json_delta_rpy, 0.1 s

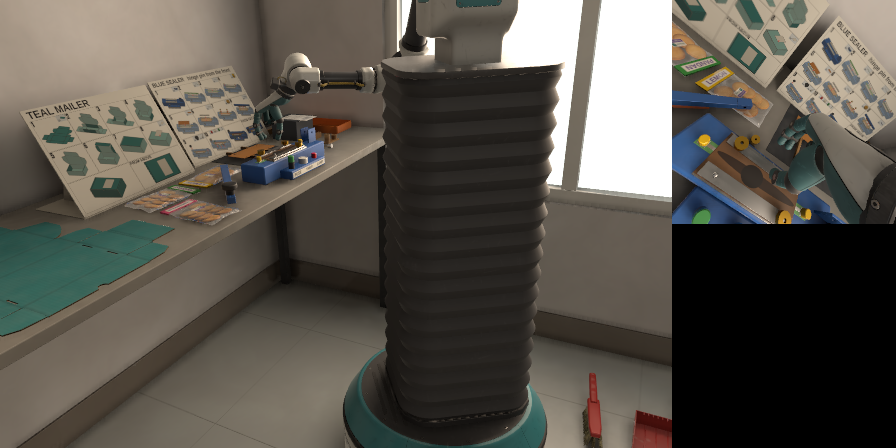R 422 -441 889, 0 0 -100, 85 -52 0, 38, tips 15 20 124, 23 73 126, 6 73 125, -10 40 66, -22 40 59. Base. Camera 397 1229 1277, -9 -92 -38, -99 12 -5

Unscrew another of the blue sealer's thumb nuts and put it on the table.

{"arm": {"position": {"x": -9.4, "y": -0.9, "z": 3.1}, "rotation": {"roll": 0.1, "pitch": 0.1, "yaw": -8.9}}}
